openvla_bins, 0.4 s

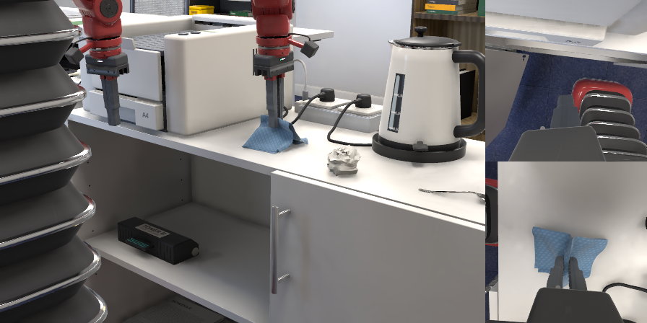R 67 -84 1383, 4 94 33, 63 -28 73, 7. L -267 -88 1415, 5 93 36, 86 15 -49, 0. Camera 1180, 0 -96 -29

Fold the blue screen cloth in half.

128 127 128 128 128 128 19 128 128 128 128 128 128 0
